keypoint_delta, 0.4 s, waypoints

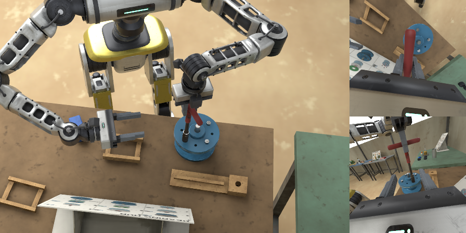R -29 1456 885, 98 0 19, 19 1 -98, 60. L 123 1407 912, -1 100 -1, 96 1 29, 20. Base. Camera 2466, 5 84 53, 100 -6 0

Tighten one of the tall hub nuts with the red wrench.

R501500500 L499503502483500492521500508 B500500500
